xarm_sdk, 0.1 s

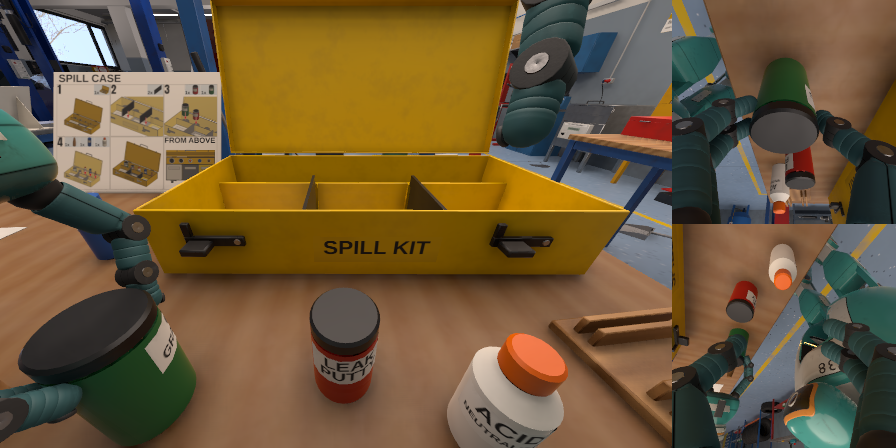R 268 -106 1060, -18 32 -93, -87 -50 0, 69, tips 0 -44 145, 12 43 147, -12 43 147. L 286 151 935, -2 -26 -97, 100 -9 0, 50, tips 0 35 145, 12 -31 146, -12 -33 146. Base. Head 0 30. Camera 199 0 1066, 87 0 -50, 0 -100 0
right.set_servo_cartesian([267.7, -106.4, 1059.9, -179.9, 21.7, -59.9])
right.set_gripper_position(467)
right.move_thumb(0.0, -43.6, 145.4)
right.move_index(11.5, 42.8, 146.6)
right.move_middle(-11.5, 42.7, 146.6)
left.set_servo_cartesian([285.6, 150.5, 934.9, -179.9, 14.9, 85.1])
left.set_gripper_position(337)
left.move_thumb(0.0, 35.2, 145.3)
left.move_index(11.5, -31.3, 146.3)
left.move_middle(-11.5, -32.5, 146.3)
base.move(0.0, 0.0, 0.0)
head.move(0.0, 29.9)

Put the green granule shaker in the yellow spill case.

right.set_gripper_position(468)
right.move_thumb(0.0, -43.9, 145.4)
right.move_index(11.5, 42.9, 146.5)
right.move_middle(-11.5, 42.8, 146.5)
left.set_servo_cartesian([285.6, 150.5, 946.9, -179.9, 15.0, 85.1])
left.set_gripper_position(236)
left.move_thumb(0.0, 18.7, 141.4)
left.move_index(11.5, -18.5, 143.4)
left.move_middle(-11.5, -19.6, 143.4)
